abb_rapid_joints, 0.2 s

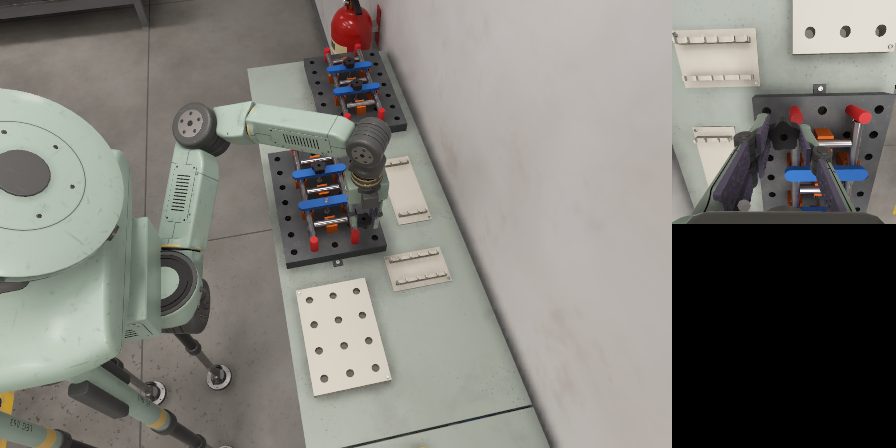R joints -77 114 72 105 62 99 -122, 643 135 128, 1 -1 -100, -100 3 -1, 32. Torso joints 581. Base. Camera 462 -431 1006, 11 54 -84, 98 -20 0
MoveAbsJ [-77.0,114.3,72.2,104.7,61.6,98.8,-122.3], vmax, fine, tool0;
g_MoveTo 32.2;
Set_torso [581.2];
Set_base [0.0,0.0,0.0];

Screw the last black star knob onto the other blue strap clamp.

MoveAbsJ [-84.4,112.9,69.7,106.3,61.8,101.2,-136.3], vmax, fine, tool0;
g_MoveTo 0.0;
Set_torso [580.3];
Set_base [0.1,0.0,0.0];
